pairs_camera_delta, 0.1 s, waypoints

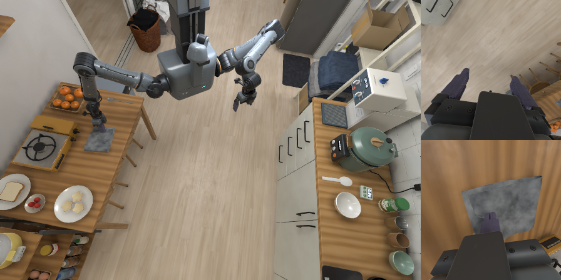R -763 -67 1410, -7 72 69, 2 69 -72, 1. L 187 -200 1154, -7 41 91, -89 39 -25, 94. Base. Camera 1342, 7 -41 -91

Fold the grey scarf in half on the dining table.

R: position x=-1 y=-3 z=+2 grip=-1 | L: position x=+0 y=+0 z=+0 | base forward=+0 left=+0 turn_left=+0.0
